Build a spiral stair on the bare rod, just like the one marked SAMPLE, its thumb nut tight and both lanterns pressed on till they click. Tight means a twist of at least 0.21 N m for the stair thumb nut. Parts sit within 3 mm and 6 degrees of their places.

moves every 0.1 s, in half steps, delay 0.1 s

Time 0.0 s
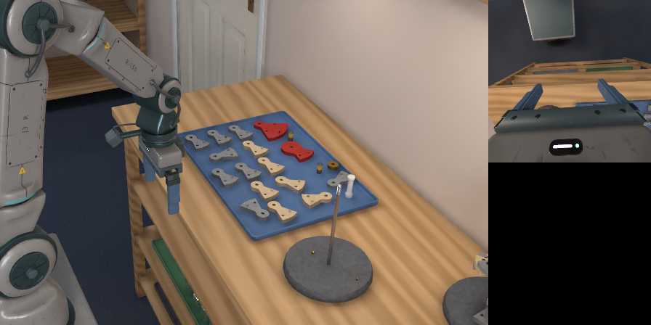C534 R466702516500600500453500588110e428586462

hold
B500500502
B500500508
B500500517
B500500526
B500500534
R498500501 B500500541
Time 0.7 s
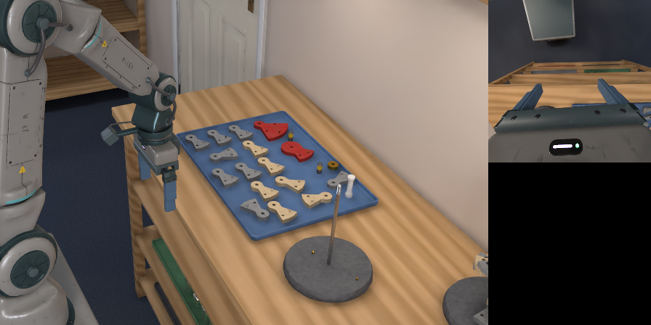C534 R463702519500600500450500586110e427586463

B500500548
B500500554
B500500560
B500500565
B500500571
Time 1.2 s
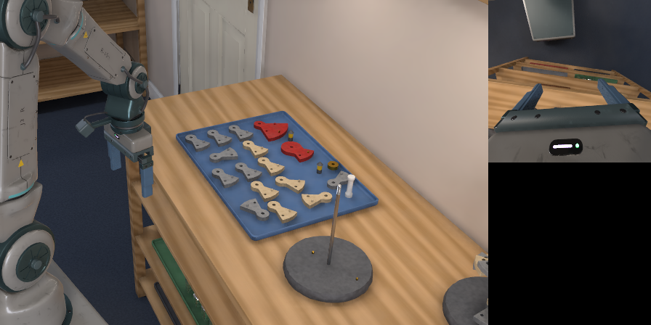C534 R448702529500600500435500576110e422586467

B500500575
B500500579
B500500582
R498500501 B500500585
B500500586
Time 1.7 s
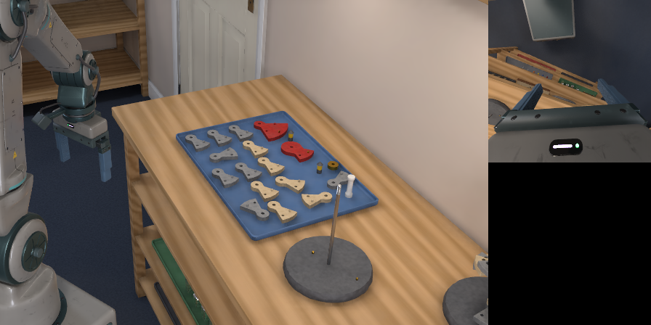C534 R422702538500600500416500555110e414586472

B500500586
B500500585
B500500584
B500500582
B500500579
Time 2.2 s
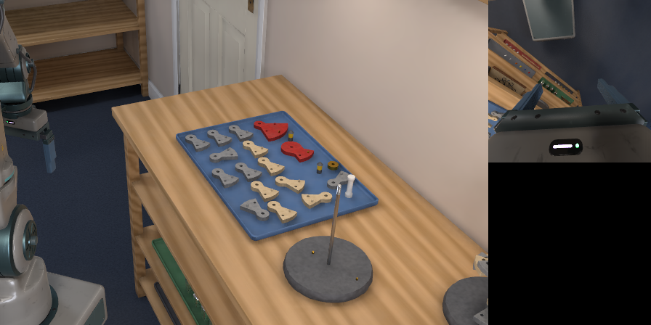C534 R390702539500600500403500526110e403586474

B500500575
B500500570
R502500499 B500500565
B500500560
B500500554
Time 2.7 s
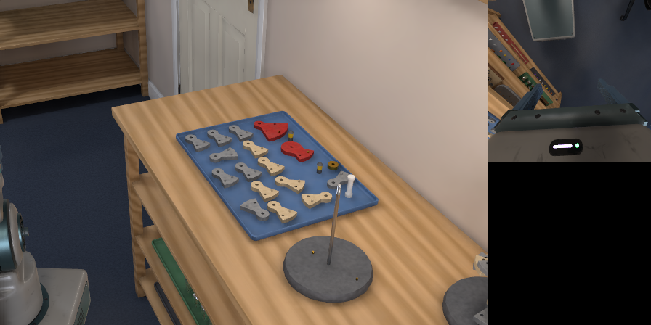C534 R364702532500600500400500499110e394586474

B500500547
R501500502 B500500539
B500500531
B500500524
B500500516
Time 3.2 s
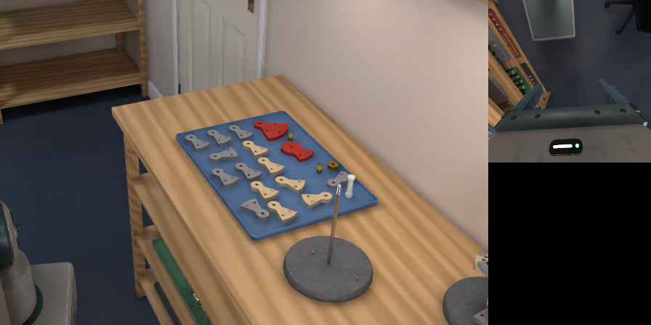C534 R350702525500600500402500483110e389586472

R503498501 B500500508
B505500501
B515500499
R499502503 B529500499
B543500499
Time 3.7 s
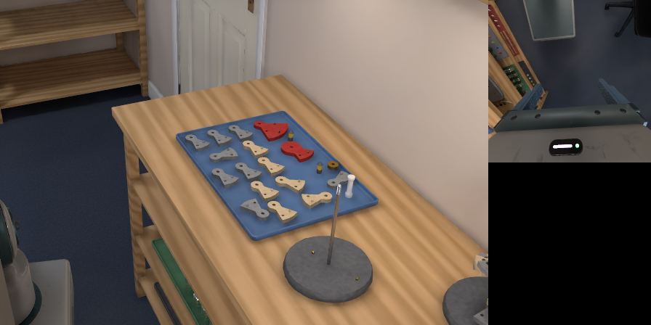C534 R347702526500600500402500480110e388586474

B553500499
B559500499
B562500499
B562500500
B557500500
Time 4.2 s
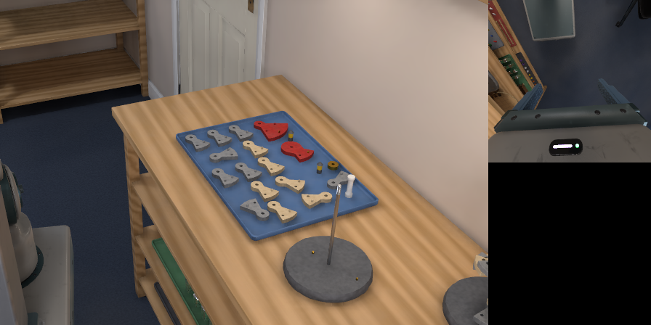C534 R341702553500600500402500480110e382586501

B550500500
B539500500
B526500500
B512500500
B503500497
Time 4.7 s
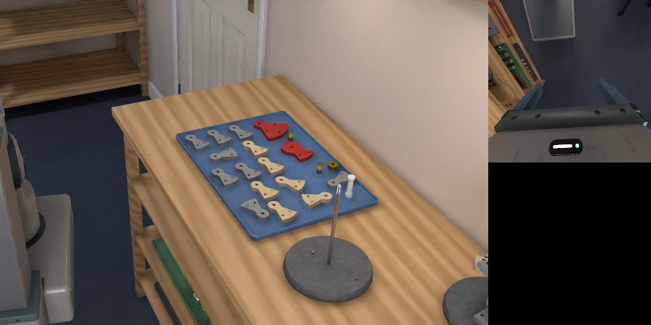C534 R336702578500600500402500480110e377586525

B501500491
B503500482
B505500472
R501500502 B506500464
B507500458
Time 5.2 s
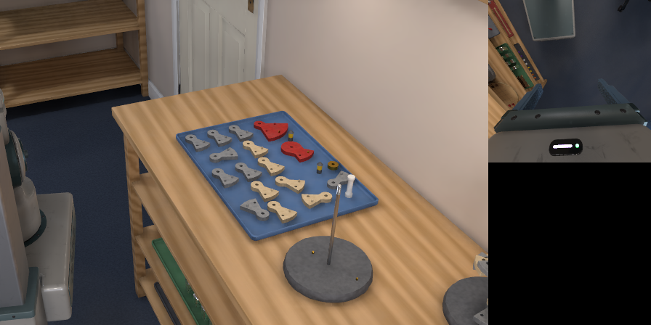C534 R340702582500600500401500484110e378586527

B508500452
B509499445
B510499438
B512499433
R503500501 B513499429
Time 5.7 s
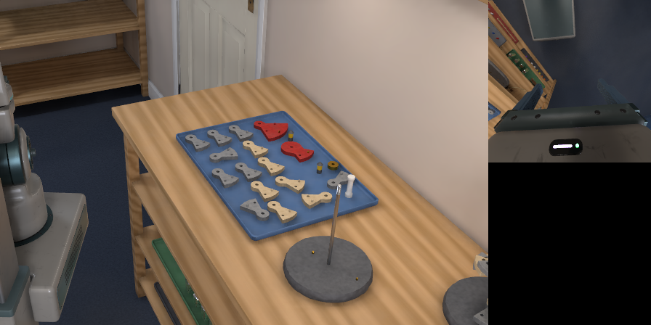C534 R356702594500600500400500503110e384586533

B513499425
B513499421
B514499418
B514499416
B514499415
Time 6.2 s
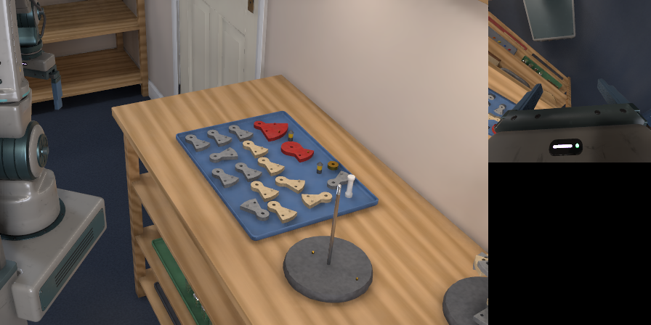C534 R385702606500600500405500531110e394586541

B515499415
B515499415
B514499416
B514499418
B514499422
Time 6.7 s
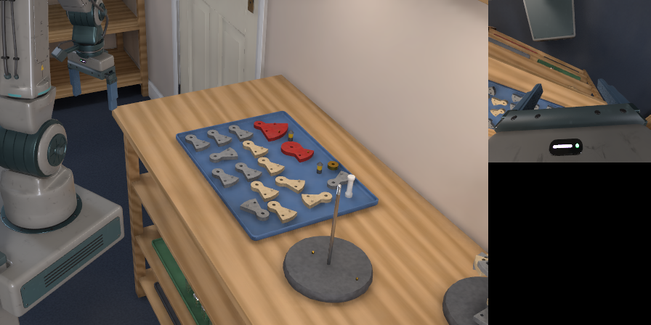C534 R419702610500600500419500559110e408586545

B513499425
B512499429
B511499434
B510499441
B509499447
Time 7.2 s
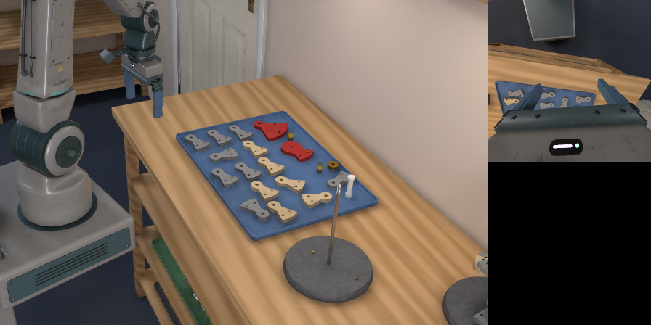C534 R449702605500600500438500579110e420586545

R498500501 B508499454
B507499461
B506499468
B504499476
B503499484
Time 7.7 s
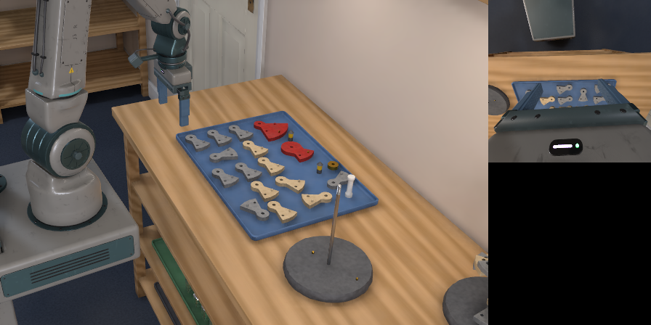C534 R466702598500600500452500588110e428586544

B501499492
R498500501 B505499497
B515499500
B524499501
B522499504
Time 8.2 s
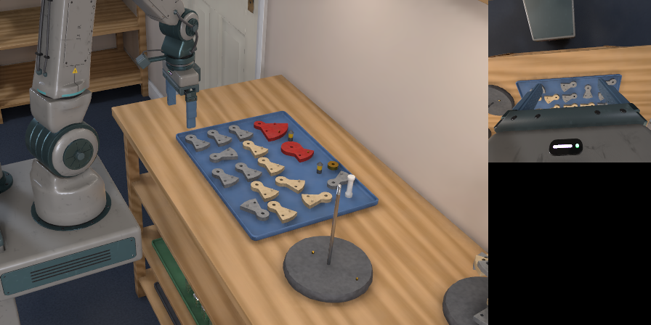C534 R471702597500600500455500589110e432586544

B511500505
hold
hold
hold
hold
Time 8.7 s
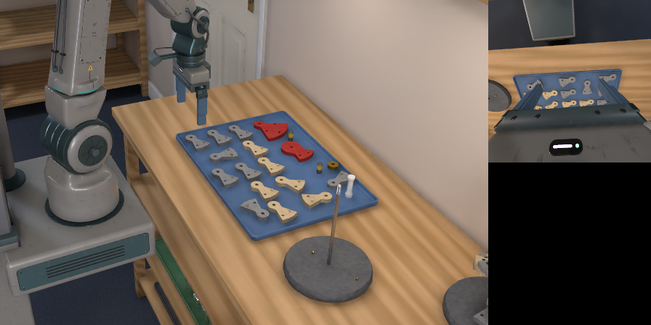C534 R476702600500600500454500589110e436586547

hold
hold
hold
hold
hold
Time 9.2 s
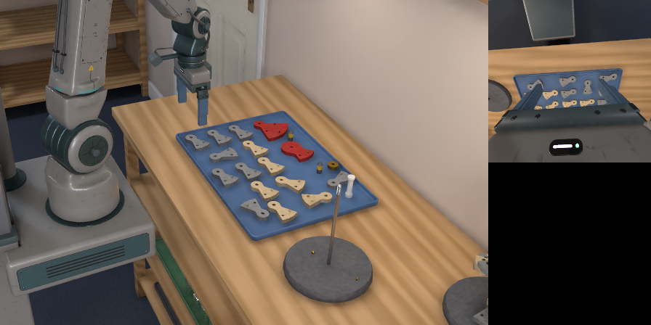C534 R476702600500600500455500589110e437586547

R514496480501502497500
R529490458501502495500
R542486437503504494500
R551486425504506491500
R555482423504506491500
